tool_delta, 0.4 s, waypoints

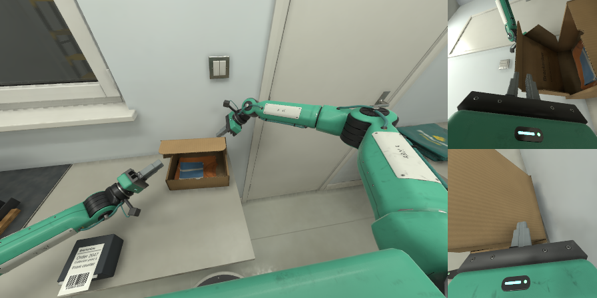R -24 457 589, -70 72 3, -6 -10 99, 0. L -239 419 362, 71 -18 68, -14 91 38, 16. Base. Camera 646, 0 69 73, 100 0 0

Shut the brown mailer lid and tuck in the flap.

R500500500500500500503 L510479499475508510490 B500500500
